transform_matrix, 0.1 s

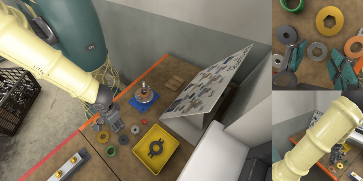R 604 -191 27, 0 0 -100, -100 -3 0, 61. Base. Camera 874 -261 588, -47 40 -79, 71 70 -7
matrix: 0.032 -0.999 0.000 0.604 -0.999 -0.032 0.001 -0.191 -0.001 0.000 -1.000 0.027; gripper: 0.061
base: 0.000 0.000 0.000

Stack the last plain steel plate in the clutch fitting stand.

matrix: 0.031 -1.000 0.001 0.605 -1.000 -0.031 0.000 -0.190 0.000 -0.001 -1.000 0.020; gripper: 0.062
